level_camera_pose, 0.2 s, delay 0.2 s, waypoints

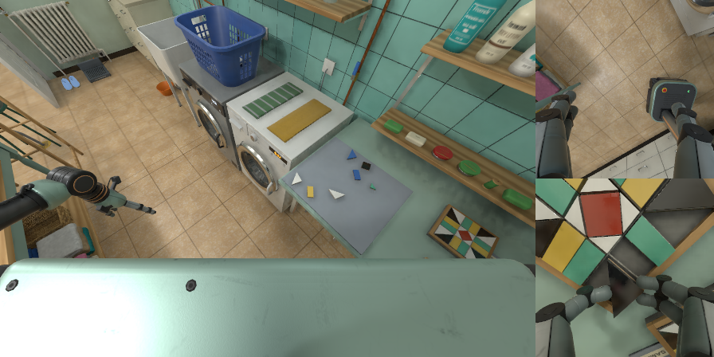R 747 771 -24, 0 100 0, -16 0 99, 28, tips 0 -24 129, 12 22 130, -12 21 131. L -511 643 228, 0 100 0, 100 0 0, 126, tips 0 75 145, 12 -74 147, -12 -74 147. Base. Camera 801, 0 87 50, 100 0 0
R687693244500600500484500599028t500500500i500500500m500500500 L372661307500600500600500500126t500500500i500500500m500500500 B500500500

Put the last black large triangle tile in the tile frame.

R687695244500600500484500599014t500502500i500497499m500497499
